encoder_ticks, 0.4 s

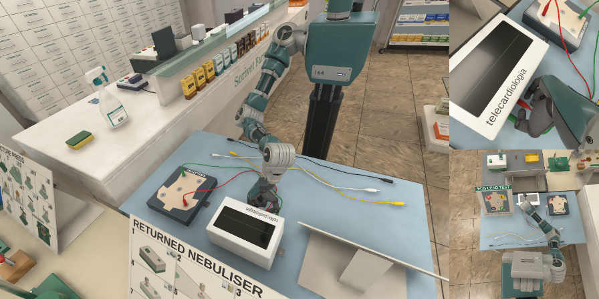R joints 43 13 -46 84 22 -104 129, 596 -29 34, 18 44 -88, 12 -90 -42, 12, tips 18 28 106, 18 66 108, 7 43 74, -10 40 66, -21 39 59. Torso joints 708. Base. Camera 965 116 669, -61 -45 -66, -51 85 -12
2543,2201,1520,3001,2303,867,3521,12,18,28,106,18,66,108,7,43,74,-10,40,66,-21,39,59,708,0,0,2048

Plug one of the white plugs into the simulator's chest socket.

2541,2218,1534,3048,2313,830,3520,12,18,28,106,18,66,108,7,44,73,-10,40,66,-21,39,60,708,0,0,2048
